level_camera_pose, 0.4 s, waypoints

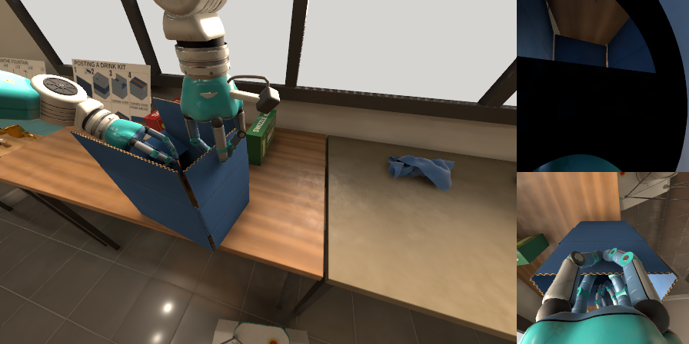R -65 186 244, 0 100 0, -96 0 -29, 7, tips 0 -9 124, 9 0 124, 0 11 124, -11 0 124. L -210 267 316, 77 64 -5, -41 54 74, 8, tips 0 11 123, 11 0 123, 0 -11 123, -11 0 123. Base. Head 6 44. Camera 435, 0 69 72, 100 0 0
R484547311500600500404500471007t500500500i500500500m500500500r500500500 L447567329577564495459554574008t500500500i500500500m500500500r500500500 B500500500 E500500

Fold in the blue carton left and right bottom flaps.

R484547311500600500404500471000t500523486i473500478m500474481r532500477 L448566329577564495459554574009t500501500
